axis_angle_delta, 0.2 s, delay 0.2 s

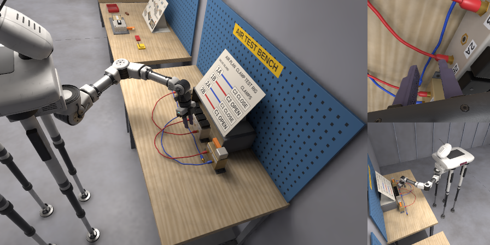R 799 -169 964, 13 -33 -94, 93 37 0, 30. Base. Camera 298 -894 1880, 38 59 -72, 89 -44 11

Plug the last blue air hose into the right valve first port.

position: -0.3 -8.9 -2.6; rotation: 0.14 0.03 -0.99 15.9
base: 0.0 0.0 0.0
